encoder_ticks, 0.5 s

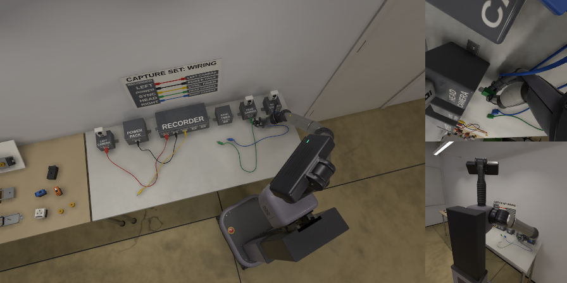R joints 46 54 99 61 148 42 -92, 541 -226 39, 57 82 -6, -14 3 -99, 6, tips 11 30 105, 20 47 106, 6 50 106, -8 37 47. Torso joints 826. Base. Camera 21 354 1514, 32 -19 -93, -47 -88 1
2575,2663,3172,2742,3727,2520,1001,6,11,30,105,20,47,106,6,50,106,-8,37,47,826,0,0,2048

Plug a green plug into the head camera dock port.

2564,2638,3212,2701,3698,2546,1011,0,16,59,92,17,32,100,4,36,99,-8,37,47,825,0,0,2048
